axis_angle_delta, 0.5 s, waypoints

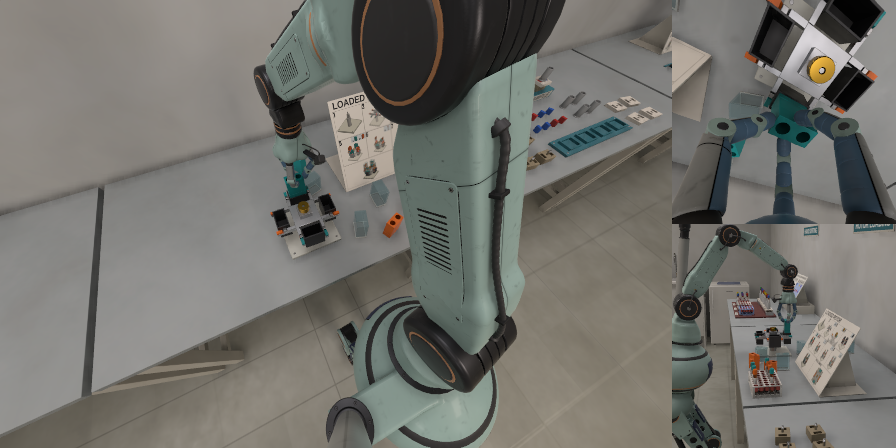R 472 99 178, -1 2 -100, 4 100 2, 26, tips 0 -19 145, 19 11 146, -19 11 146. Base. Camera 32 182 665, 45 -21 -87, -42 -91 0

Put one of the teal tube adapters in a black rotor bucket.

position: 0.0 0.0 -1.3; rotation: 0.89 -0.45 0.00 0.5; gripper: 1.1; thumb: 0.0 1.2 -0.6; index: -2.0 -0.8 -1.1; middle: 2.0 -0.8 -1.1
base: 0.0 0.0 0.0
